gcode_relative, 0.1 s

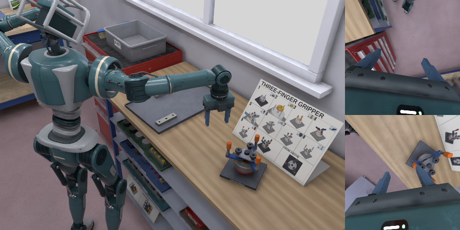R 26 -704 251, 0 -1 -100, 52 -85 1, 70. L 330 249 297, 0 0 -100, -42 91 0, 110. Base. Camera -967 -864 1023, 76 26 -60, 32 -95 -1

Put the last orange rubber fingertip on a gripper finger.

T1 G91 G1 X0.4 Y8.4 Z2.1
